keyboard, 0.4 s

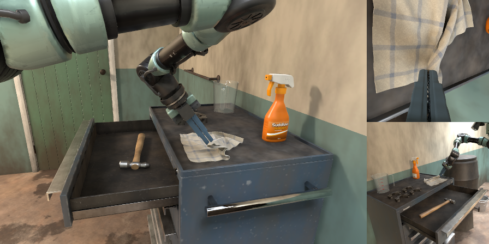R 71 242 611, 59 79 15, 78 -61 15, 1. Camera 405, 0 30 95, 100 -2 0

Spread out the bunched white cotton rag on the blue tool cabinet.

> a14 f21 s7 x1
